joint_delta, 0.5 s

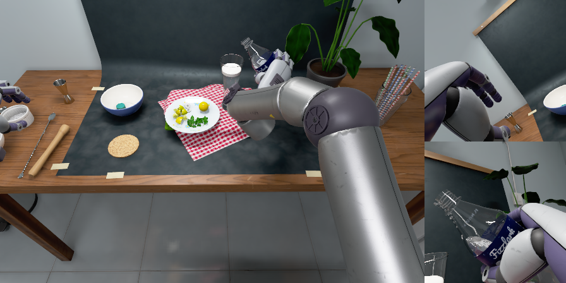R joints -19 64 74 36 -67 -2, 790 -103 204, 93 12 -36, 35 -66 67, 37, tips 18 28 135, 26 84 137, 5 78 137, -15 83 133. L joints 35 12 129 -36 -47 1, 508 509 229, 66 7 -75, -74 -7 -67, 42, tips 16 -23 137, 25 -80 138, 6 -81 138, -15 -81 134. Camera 74 13 635, 67 5 -74, 7 -100 -1

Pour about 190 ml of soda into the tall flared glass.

R502499502507499562485t502532490i498479496m500492498r500496499 L500500500500500500501t500500500i500501500m500500500r500500500
